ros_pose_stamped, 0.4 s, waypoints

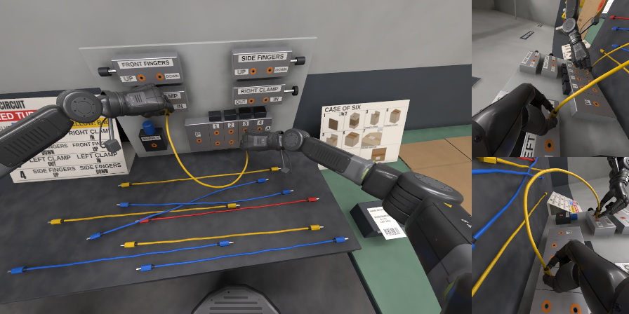R 609 -41 84, 67 20 -71, -11 98 17, 3, tips 14 34 124, 16 58 126, 6 45 62, -10 43 56, -22 42 51. L 578 214 266, 69 -13 -72, -19 92 -34, 3, tips 13 -34 125, 16 -58 126, 6 -45 63, -10 -43 55, -22 -42 51. Base. Head 0 48. Camera 72 1 620, 67 0 -75, 0 -100 0
right_pose: {position: {x: 0.6092, y: -0.0409, z: 0.0841}, orientation: {x: -0.018, y: 0.925, z: 0.099, w: 0.365}}
right_gripper: {position: 0.0028}
right_thumb: {thumb_x: 0.0141, thumb_y: 0.0337, thumb_z: 0.1245}
right_index: {index_x: 0.0160, index_y: 0.0580, index_z: 0.1257}
right_middle: {middle_x: 0.0064, middle_y: 0.0450, middle_z: 0.0623}
right_ring: {ring_x: -0.0103, ring_y: 0.0431, ring_z: 0.0557}
right_little: {little_x: -0.0218, little_y: 0.0418, little_z: 0.0506}
left_pose: {position: {x: 0.5784, y: 0.2141, z: 0.2661}, orientation: {x: -0.152, y: 0.914, z: -0.128, w: 0.354}}
left_gripper: {position: 0.0028}
left_thumb: {thumb_x: 0.0129, thumb_y: -0.0339, thumb_z: 0.1245}
left_index: {index_x: 0.0160, index_y: -0.0581, index_z: 0.1259}
left_middle: {middle_x: 0.0064, middle_y: -0.0453, middle_z: 0.0627}
left_ring: {ring_x: -0.0100, ring_y: -0.0434, ring_z: 0.0554}
left_little: {little_x: -0.0219, little_y: -0.0417, little_z: 0.0507}
base: {forward: 0.0000, left: 0.0000, turn_left: 0.000}
head: {pan: 0.000, tilt: 0.838}

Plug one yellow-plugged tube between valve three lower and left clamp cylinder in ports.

right_pose: {position: {x: 0.6166, y: -0.0411, z: 0.0853}, orientation: {x: -0.014, y: 0.918, z: 0.101, w: 0.384}}
right_gripper: {position: 0.0000}
right_thumb: {thumb_x: 0.0151, thumb_y: 0.0547, thumb_z: 0.1169}
right_index: {index_x: 0.0198, index_y: 0.0368, index_z: 0.1171}
right_ring: {ring_x: -0.0104, ring_y: 0.0432, ring_z: 0.0553}
right_little: {little_x: -0.0215, little_y: 0.0418, little_z: 0.0507}
left_pose: {position: {x: 0.5840, y: 0.2161, z: 0.2668}, orientation: {x: -0.155, y: 0.897, z: -0.124, w: 0.394}}
left_gripper: {position: 0.0000}
left_thumb: {thumb_x: 0.0173, thumb_y: -0.0503, thumb_z: 0.1191}
left_index: {index_x: 0.0186, index_y: -0.0426, index_z: 0.1204}
left_middle: {middle_x: 0.0063, middle_y: -0.0453, middle_z: 0.0627}
left_ring: {ring_x: -0.0102, ring_y: -0.0437, ring_z: 0.0552}
left_little: {little_x: -0.0215, little_y: -0.0417, little_z: 0.0508}
base: {forward: -0.0003, left: 0.0000, turn_left: 0.000}
